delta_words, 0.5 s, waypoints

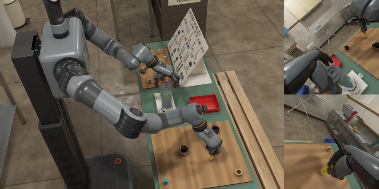R 220 1225 853, 0 100 0, 73 0 -68, 0, tips 17 37 123, 24 54 124, 6 54 125, -13 42 56. L 35 1107 1172, 2 100 0, -100 2 5, 76, tips 17 0 124, 28 -92 125, 6 -93 125, -13 -42 61. Base. Camera 1310, -5 70 71, 100 8 0

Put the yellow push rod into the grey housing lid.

R up 1 near 1 ccw 1t501509497i500495499m500496498r500500500 L up 17 open 3t500501500i500498500m500499500r500501505 B500500500
